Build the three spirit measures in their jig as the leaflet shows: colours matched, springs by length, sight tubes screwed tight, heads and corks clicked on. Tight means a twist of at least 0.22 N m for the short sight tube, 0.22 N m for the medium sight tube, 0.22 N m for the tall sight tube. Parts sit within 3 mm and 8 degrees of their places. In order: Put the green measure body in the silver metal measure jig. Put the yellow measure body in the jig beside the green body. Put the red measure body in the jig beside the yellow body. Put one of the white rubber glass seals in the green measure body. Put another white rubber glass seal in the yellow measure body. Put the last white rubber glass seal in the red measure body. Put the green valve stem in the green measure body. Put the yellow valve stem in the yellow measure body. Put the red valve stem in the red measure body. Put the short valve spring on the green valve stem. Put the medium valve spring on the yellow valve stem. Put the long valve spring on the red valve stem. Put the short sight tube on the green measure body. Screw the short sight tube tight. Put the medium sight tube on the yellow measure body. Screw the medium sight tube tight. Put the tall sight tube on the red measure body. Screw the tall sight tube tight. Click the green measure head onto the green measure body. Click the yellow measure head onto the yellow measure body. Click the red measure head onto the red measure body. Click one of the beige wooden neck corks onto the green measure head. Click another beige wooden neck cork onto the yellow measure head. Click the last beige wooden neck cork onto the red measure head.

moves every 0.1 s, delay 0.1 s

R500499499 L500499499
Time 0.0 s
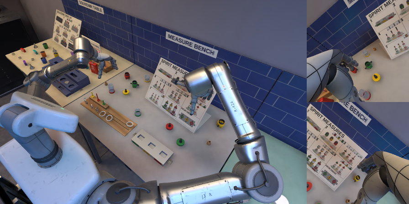C546 R552645390500600500561500579104t509490633i525612635m507613635r489613631e574628300 L436661471500600500439500421104t509510633i525388635m507387635r489387631e345657441

R500498499 L500497499
R499494498e500495501 L500493499e502495501
R499488498e500489501 L499487498e501489500
R500481498e500483501 L499481498e501483500
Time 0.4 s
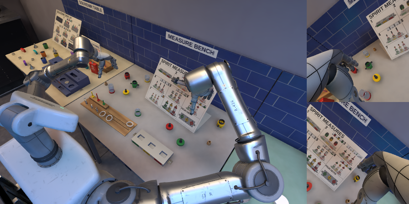C546 R552643390500600500561500579104t509490633i525612635m507613635r489613631e574628300 L436659471500600500439500421104t509510633i525388635m507387635r489387631e345656442

R500477498e500479502 L499477498e502479501
R500472499e499476502 L500473499e503476502
R500473499e499477503 L500473499e504477502
R500474499e500478502 L500474499e503477502
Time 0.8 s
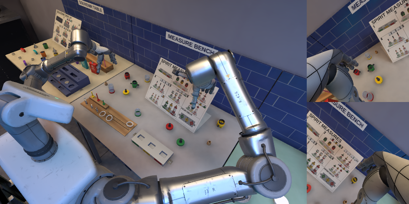C546 R552633390500600500561500579104t509490633i525612635m507613635r489613631e574619300 L436649471500600500439500421104t509510633i525388635m507387635r489387631e345648442

R499478499e500480502 L500477499e502479501
R499478499e500480501 L499478498e502480501
R499481498e500482501 L499481498e502483500
R500478498e500480501 L500478499e502480501
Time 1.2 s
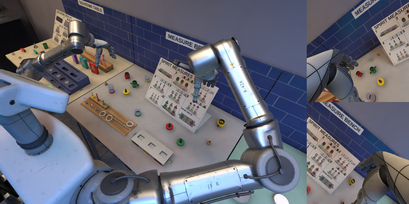C546 R552624390500600500561500579104t509490633i525612635m507613635r489613631e574610300 L436640471500600500439500421104t509510633i525388635m507387635r489387631e346638442

R500478499e500480501 L500478499e502479501
R500479499e500481502 L500479498e502480501
R500480499e500482502 L499479498e502481501
R500480498e500482501 L499479499e502482501
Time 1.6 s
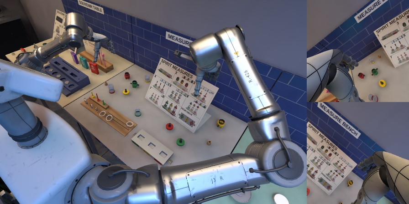C546 R552616390500600500561500579104t509490633i525612635m507613635r489613631e574601300 L436632471500600500439500421104t509510633i525388635m507387635r489387631e346630442

R499481498e500483501 L499480499e502483501
R499482498e500483501 L500482498e502483501
R500483499e500484502 L500483498e502484501
R500482499e500484502 L500482499e502484501
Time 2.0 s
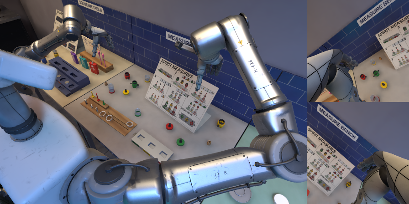C546 R552608390500600500561500579104t509490633i525612635m507613635r489613631e574593300 L436624470500600500439500421104t509510633i525388635m507387635r489387631e345622442

R500482499e500484502 L500481499e503484501
R499480498e500482501 L500480499e502482501
R499481498e500483501 L499481498e502482500
R500484498e500483501 L499484498e501483499
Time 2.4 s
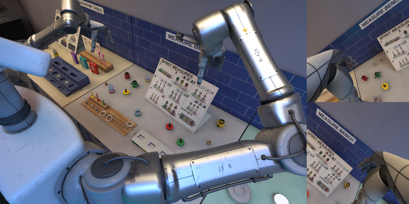C546 R552601390500600500561500579104t509490633i525612635m507613635r489613631e574586300 L436617471500600500439500421104t509510633i525388635m507387635r489387631e346615442

R500489499e501488500 L499488498e501488499
hold
hold
hold
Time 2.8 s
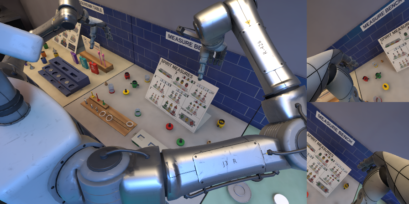C546 R552597390500600500561500579104t509490633i525612635m507613635r489613631e574581300 L436613470500600500439500421104t509510633i525388635m507387635r489387631e345610441

hold
R499498498
hold
Lr500502500
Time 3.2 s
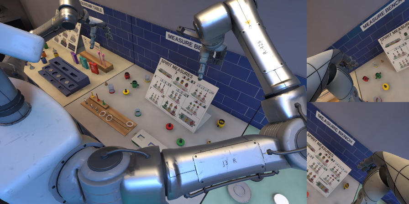C546 R552597390500600500561500579104t509490633i525612635m507613635r489613631e574581300 L436613471500600500439500421104t509510633i525388635m507387635r489387631e345610441

L500499499r499521500
Li501500500r499555485
Lr500562458
Lr501542445
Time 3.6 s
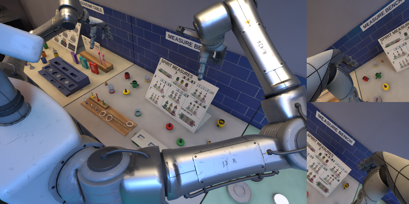C546 R552597390500600500561500579104t509490633i525612635m507613635r489613631e574581300 L436613471500600500439500421104t509510633i525388635m507387635r487431623e345610441

Lr502514459
hold
Lr501499494
L500500499t501496501i500502501m500502500
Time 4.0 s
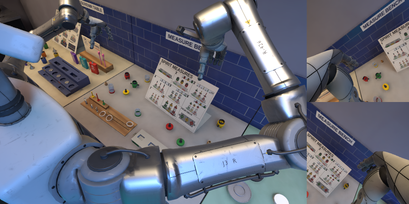C546 R552597390500600500561500579104t509490633i525612635m507613635r489613631e574581300 L436613471500600500439500421104t509510633i526388635m507387635r489457573e345610441

L504508503500503500500t501493501i500506501m500505500r500500499
L508518508500506500500t501491500i500509500m500508500
L513530515500509500500t502490500i500508499m500510500
L517539520500512500500t502490500i500505498m500511500
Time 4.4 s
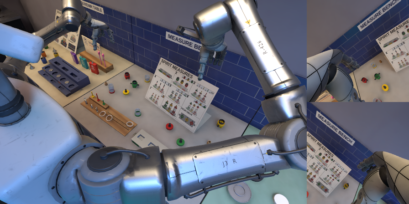C546 R552597390500600500561500579104t509490633i525612635m507613635r489613631e574581300 L439618473500600500435500424089t510501634i526397637m506394635r490457571e346612441

L519544522501513499500t502490500i500505499m500511500
L520544522501514499500t502490500i500507500m500510500
L520545521501514499500t501496500i500510500m500510500
L520545522501514500500t501496500i500506500m500505500
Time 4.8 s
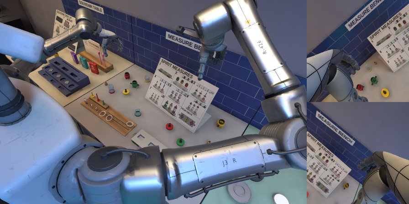C546 R552597390500600500561500579104t509490633i525612635m507613635r489613631e574581300 L447636483500600499421499438066t512489634i526405635m506408635r490457571e350621440

L520545522501514500500t501497500i500505500m500504500
L520544522501514499500t500498500i500502500
L520545522501514499500t500489499i500507500m500507499r500500498
L520545523501514499500t500499500i500503500m500501500r499500500
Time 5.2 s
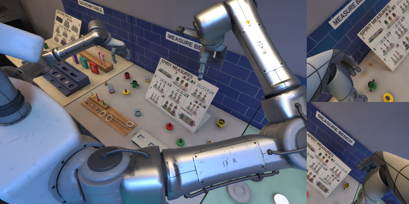C546 R552597390500600500561500579104t509490633i525612635m507613635r489613631e574581300 L455655492499600499411499455057t513486634i526412635m506414635r490457571e358629440

L520544523501513499500t500493500i500504500m500503500
L520544522501513499500t499504500i500499500m500497500r500500501
L520544522501514499500
L519544521502513499500
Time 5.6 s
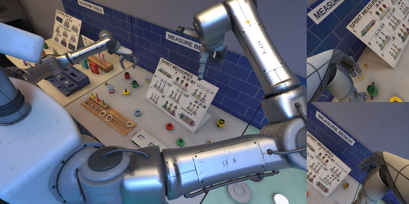C546 R552597390500600500561500579104t509490633i525612635m507613635r489613631e574581300 L464674502500600499404499474050t513482634i526415635m506415635r489457571e370633442

L515543516502510500500
L510540510501507500500
L504532505
L501524500
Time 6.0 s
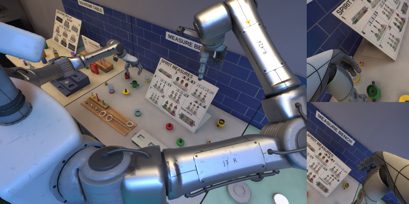C546 R552597390500600500561500579104t509490633i525612635m507613635r489613631e574581300 L470692508500600499401500487054t513485634i526414635m506414635r489457571e386636442

L499513499
hold
L499499499
hold
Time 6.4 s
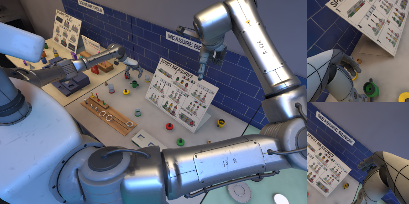C546 R552597390500600500561500579104t509490633i525612635m507613635r489613631e574581299 L470697509500600500401500487054t513485634i526414635m506414635r489457571e389638441

hold
hold
L499498498
L499497497
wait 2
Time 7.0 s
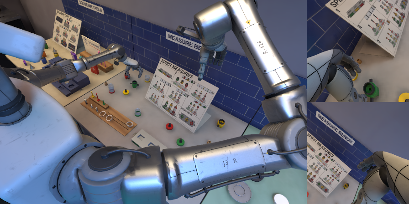C546 R552597390500600500561500579104t509490633i525612635m507613635r489613631e574581300 L470697508500600500401500487054t513485634i526414635m506414635r489457571e388638441

hold
L499507499
L498516499
L498522499
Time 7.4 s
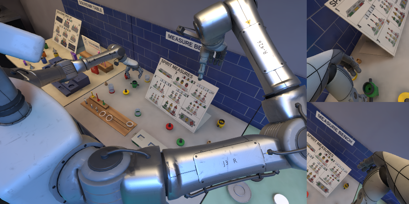C546 R552597390500600500561500579104t509490633i525612635m507613635r489613631e574581300 L469699508500600500401500487054t513485634i526414635m506414635r489457571e388638441

L499521499
L500519498
L500515498
L499509498
